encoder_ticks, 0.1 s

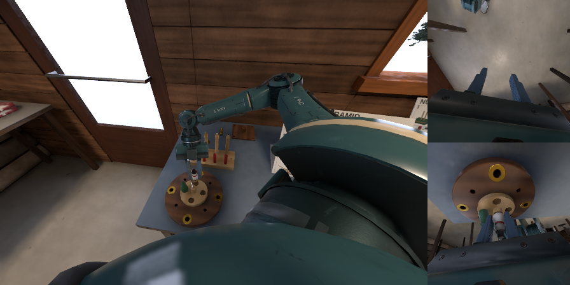R joints 86 55 -107 103 -66 76 77, 360 -210 92, -40 30 -87, -60 -80 0, 24. L joints 25 106 -17 110 107 -93 26, 328 469 284, 0 0 -100, -20 98 0, 50. Torso joints 395. Base. Head -43 43. Camera 90 -56 547, 53 -49 -69, -68 -73 0
3031,2677,832,3218,1300,2908,2923,24,2329,3253,1859,3301,3265,987,2346,50,395,0,0,2048,1560,2542

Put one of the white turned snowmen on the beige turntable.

3019,2674,829,3210,1293,2897,2919,18,2330,3253,1858,3301,3265,987,2346,50,395,0,0,2048,1560,2542
